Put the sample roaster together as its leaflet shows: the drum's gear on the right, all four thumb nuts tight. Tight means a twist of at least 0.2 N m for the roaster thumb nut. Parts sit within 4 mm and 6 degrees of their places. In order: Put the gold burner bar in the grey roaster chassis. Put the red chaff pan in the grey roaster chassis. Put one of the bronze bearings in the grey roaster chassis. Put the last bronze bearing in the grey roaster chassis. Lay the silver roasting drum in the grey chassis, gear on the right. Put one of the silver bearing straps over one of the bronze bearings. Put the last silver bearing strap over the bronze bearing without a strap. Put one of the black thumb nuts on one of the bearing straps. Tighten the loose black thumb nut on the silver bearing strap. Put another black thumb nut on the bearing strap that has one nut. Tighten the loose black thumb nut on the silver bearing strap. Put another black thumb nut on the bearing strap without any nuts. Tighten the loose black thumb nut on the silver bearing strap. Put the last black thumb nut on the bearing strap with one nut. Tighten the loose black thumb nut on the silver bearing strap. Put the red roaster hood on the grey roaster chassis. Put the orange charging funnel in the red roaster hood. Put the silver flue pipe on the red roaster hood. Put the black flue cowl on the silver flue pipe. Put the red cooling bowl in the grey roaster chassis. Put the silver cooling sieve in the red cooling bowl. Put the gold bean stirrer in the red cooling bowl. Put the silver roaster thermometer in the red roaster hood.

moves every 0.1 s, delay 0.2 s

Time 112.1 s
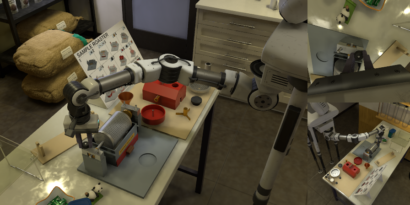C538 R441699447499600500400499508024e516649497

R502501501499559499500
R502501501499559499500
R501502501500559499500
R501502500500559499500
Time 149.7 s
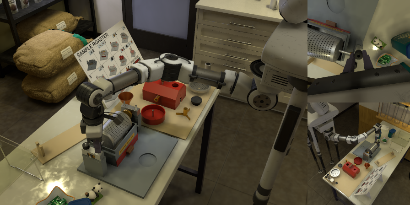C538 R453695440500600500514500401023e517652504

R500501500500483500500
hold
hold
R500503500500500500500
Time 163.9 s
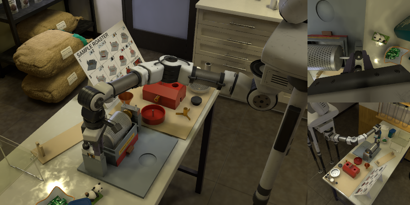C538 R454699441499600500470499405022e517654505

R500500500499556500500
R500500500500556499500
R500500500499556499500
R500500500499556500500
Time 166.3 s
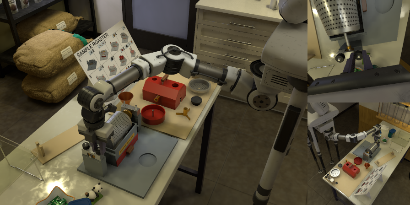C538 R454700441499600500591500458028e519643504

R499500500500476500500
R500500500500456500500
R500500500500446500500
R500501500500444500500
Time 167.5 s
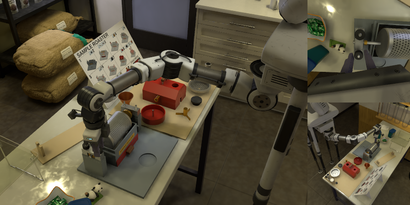C538 R454700441500600500508500600031e517649504

R500500500500444500500
R500500500500444500500
R500500499500445500500
R500501500500445501500
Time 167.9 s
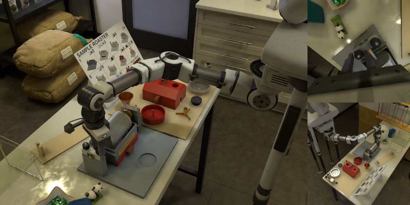C538 R454700441500600500431500572031e517651505

R500501500500444501500
R500500501500444500500
R500500501500445500500
R500500500500445500500
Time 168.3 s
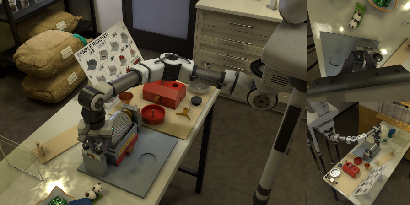C538 R454700441499600499400499496031e517652505

R500500500501444500500
R500500500501444501500
R500500500500444500500
R500500500500445500500
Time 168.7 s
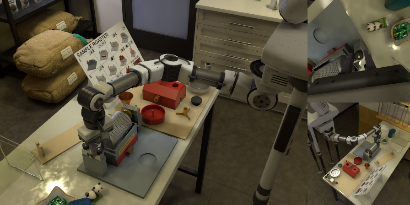C538 R454700441500600500436500423031e517653505

R500500499500445500500
R500500499500448500469
R500500500500466500500
R500500500500487500500
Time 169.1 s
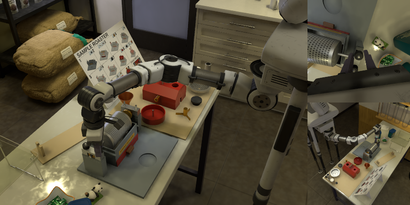C538 R454700441500600499514499401031e517654505

R500500500500497500500
hold
hold
hold
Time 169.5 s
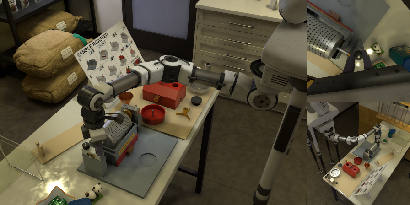C538 R454700441500600499535499406023e517654505

hold
R500500500500524500500
R500500500500547500500e499502499
R500500500500555500500
R500500500500556500500
R500500500500556500500
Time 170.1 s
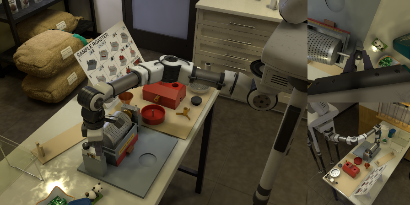C538 R454700441500600499500499400022e517655505

R500500500500556500500
R500500500500556499500
R500500501499556499500
R500500501499556500500
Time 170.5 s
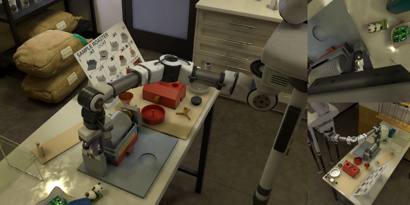C538 R453700441499600500425499433022e517654505

R500500501500556500500
R500500500500556499500
R500500500499556499500
R501500500499555499500
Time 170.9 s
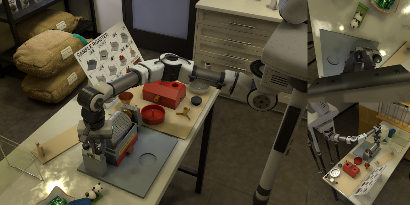C538 R453700441499600500401499512022e517652505

R501500500500555499500
R501500500500556499500e501500501
R501500500499556499500
R501500500499556499500
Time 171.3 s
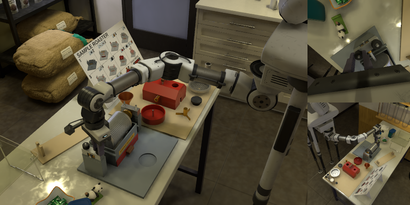C538 R453700441499600500442500582022e517650504

R501500500499556499500
R501500500499556499500
R501500500499556500500
R501500500499556500500
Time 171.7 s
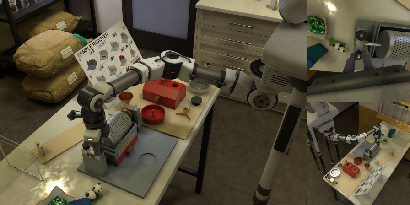C538 R453700441499600500523500597022e517649504

R501500500499556500500
R501500499499556500500
R501500499499556500500
R501500499499555500500
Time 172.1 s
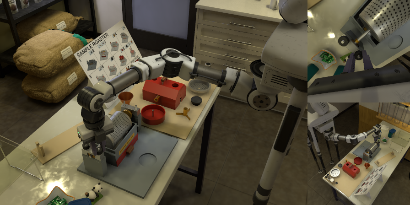C538 R453700441500600500588500547022e518647504

R501500499499551500515
R500499499499532500509
R500499499499512500500
hold
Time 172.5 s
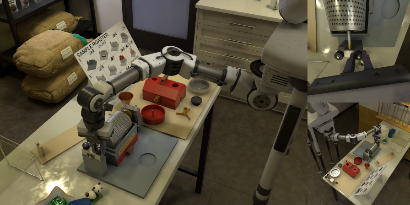C538 R453700441500600500595500467022e518644504

R500500500499496500500
R500501501500475500500
R500500501500454500500
R500500500500444500500
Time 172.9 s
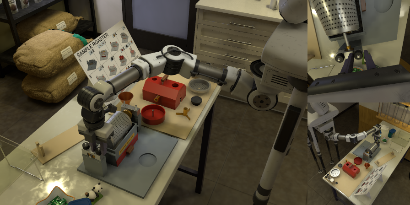C538 R454700440500600499592500460031e518644504

R500501500500443501500
R500500500500442501500
R499500500501442500500
R499500499501443500500
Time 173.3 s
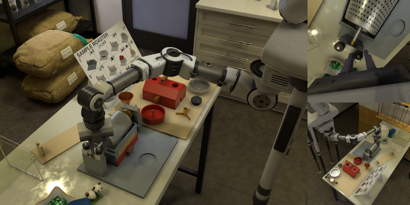C538 R454700441500600499594501535031e518647505

R500500499500443501500
R500500500500442501500
R500500501500442500500
R500500500500442500500
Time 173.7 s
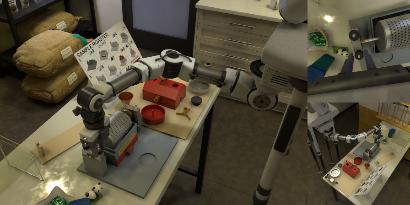C538 R453700440500600500534501594031e518649504

R500501500500443500500e499508501
R500501500500443500500
R500500500500442500500
R500500500500442501500
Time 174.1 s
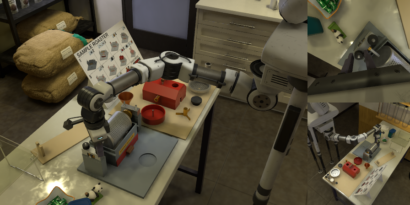C538 R453700441500600499449500586031e517651505

R500500500500443501500
R500500500500443500500
R500500500500446500469
R500500500500466500500
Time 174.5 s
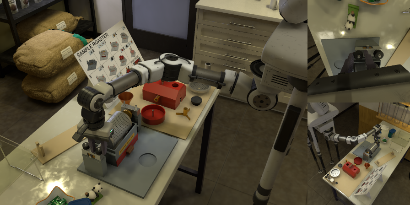C538 R453700441500600499401500517031e517653505

hold
hold
R500500500500500500500
hold
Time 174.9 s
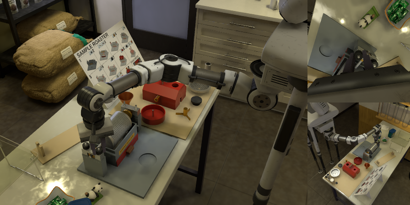C538 R453700441500600499406500466023e517653505

R500500500500504500500
R500500500500525500500
R500500500500547500500
R499500500500556500500
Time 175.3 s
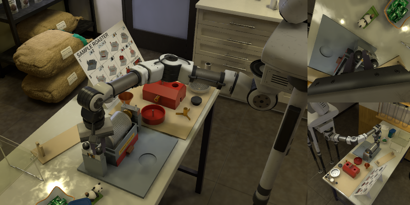C538 R453700441500600499404500472022e517653505

R499500500500558500500
R499500500500559500500
R500500500500559499500
R500500500500559499500e501499500
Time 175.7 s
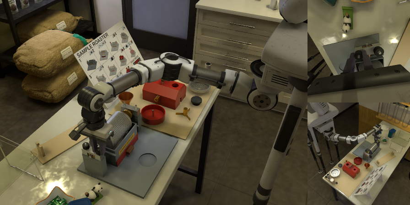C538 R453700441499600499415500553022e517652505

R500500500499559500500
R500500500499559500500
R499500500499558499500
R499500500499558499500
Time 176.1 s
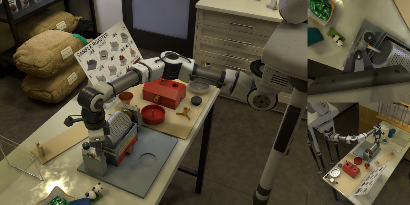C538 R453700441499600500489500599022e517650505

R499500500499559500500
R499500500500559500500
R499500500500557500500
R499500500499545500500
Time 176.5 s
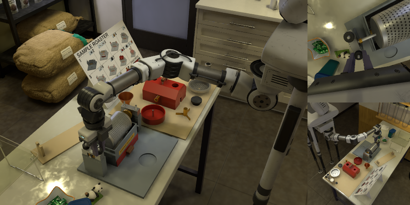C538 R453700441500600500570500572022e518648504

R500500500499533500500
R499500500500528500500e500501500
R499500500500525500500
R499500500500516500500
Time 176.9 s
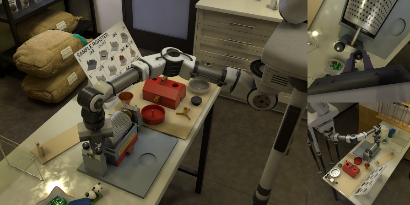C538 R453700441500600500598500517022e518646504

hold
hold
R499500500500501500514
R499500500500501500511
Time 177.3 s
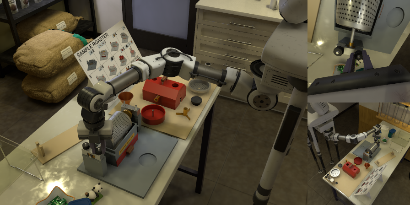C538 R453700441500600500600500500022e518647504

hold
hold
hold
hold
R501493500
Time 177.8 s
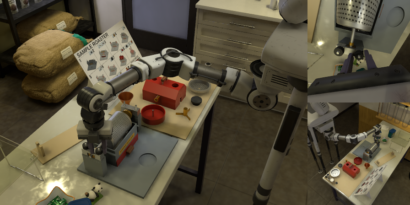C538 R453700441500600500600500499033e518647504

R501486501
R502480504
R505479509500498500500
R513482523500493500500
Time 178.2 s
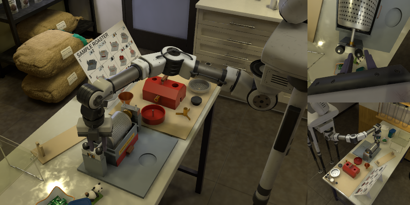C538 R454696441500600500600500499033e518645504

R520487538499490500505
R526493548499488500500
R531496552500486499500
R532499554501485499500
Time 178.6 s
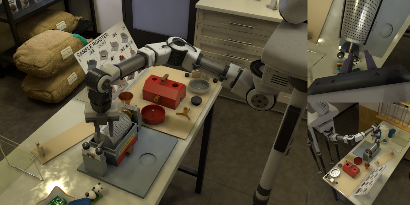C538 R460689453499600499600501509033e523641514

R530501555500486500500
R529502556500486500500e536507547
R529502556500485499500e537510543
R530502555500485499500
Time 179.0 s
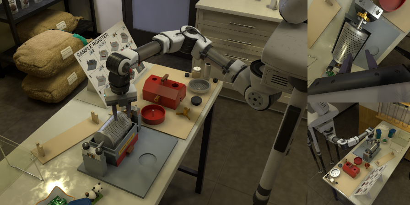C538 R474689476499600499595501530038e537640537

R531502556500486499500
R532503556500486499500
R531503556501486499500
R530503555501486500500e548513526
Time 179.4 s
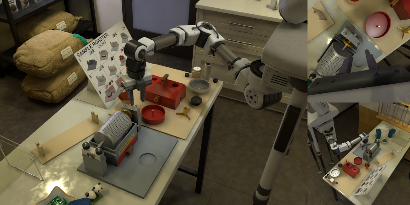C538 R487690501499600499586501551038e555643555

R531504555500486500500e549512522
R531503555500486499500e552498516
R531502555500486499500e552496512
R531502555500486500500
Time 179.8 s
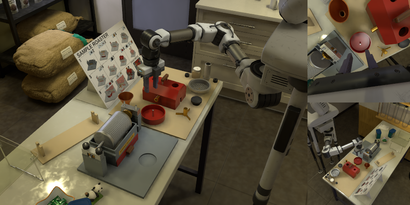C538 R501691525499600499573501568038e577648566

R531502556501486500500e547500505
R531503556501486500500e546495501
R531503554500485500500e542501500
R530503553500485500500e536509500
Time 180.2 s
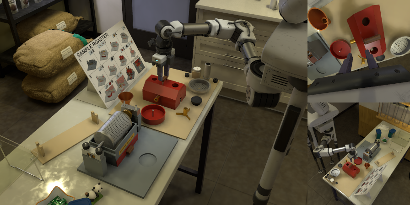C538 R515692549500600500557500582038e600648570

R529504554501486500500
R529505554501486500500
R530507554501486499500e525502496
R529512553501486499500e521497495
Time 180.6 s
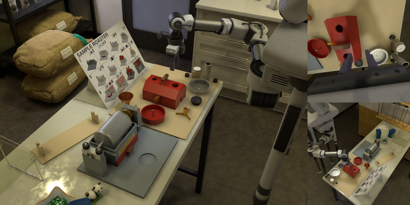C538 R529694573499600500538501592038e616650570

R528518551500486500500e519503496
R526526547500487500500
R524533542501489500500
R518539531501492500500
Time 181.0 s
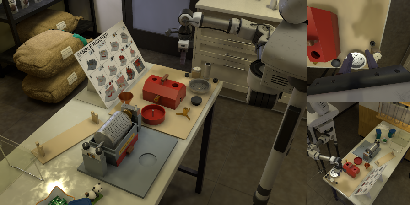C538 R542700595500600499518501598038e626652568

R511541519501494500500
R505532509
R502520504
R500510501
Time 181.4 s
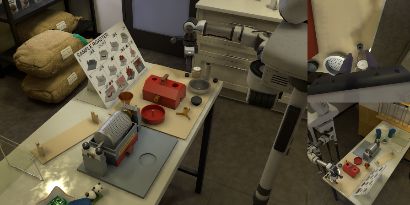C538 R549717607500600500507500600038e630660568

R499503500500500500500
R499500499
hold
R500500500
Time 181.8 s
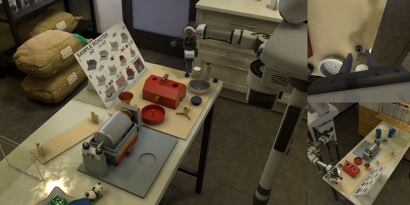C538 R549720608500600500506500600038e630663568

R500504501
R500509502
R499516502
R500520501
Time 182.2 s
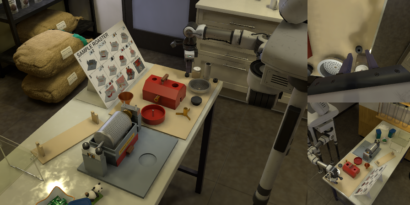C538 R549721608500600500506500600038e630663568

R501518500
R501512500
R500506500
R500502500
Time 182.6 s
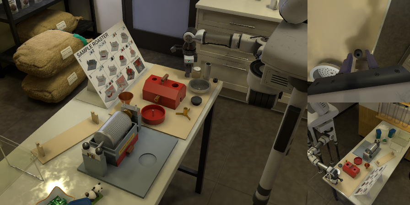C538 R549729608500600500506500600038e630667568

hold
R500500500500500500462
hold
hold
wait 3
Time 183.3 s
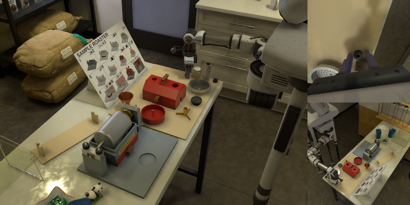C538 R549730608500600500506500600037e630668568

hold
hold
R500493500
R500484499
R499471497500498500500
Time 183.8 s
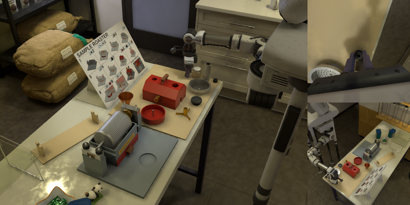C538 R549730608500600500506500600023e630668568

R496460493500494500500
R488453483500486500500
R479453472500478500500
R472459464500472500500e483485503
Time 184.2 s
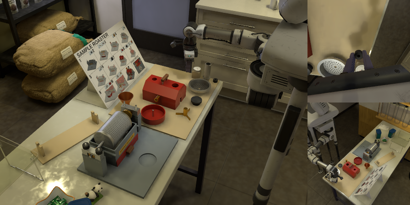C538 R548718607500600500502500600023e630662568

R469467460499468500500e478489504
R468475458499466500500
R467480457499465500500
R466485456499464500500
